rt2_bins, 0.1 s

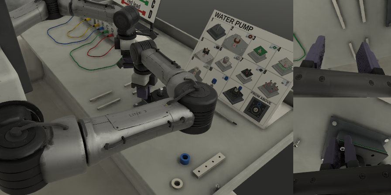R 492 21 64, -1 -2 -100, 86 51 -2, 12. L 519 164 125, 0 0 -100, -50 -87 0, 61. Base. Camera 31 -609 687, 47 62 -64, 81 -59 1

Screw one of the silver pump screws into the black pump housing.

0 126 125 127 128 128 128 224 128 128 128 128 128 128 91 128 128 128
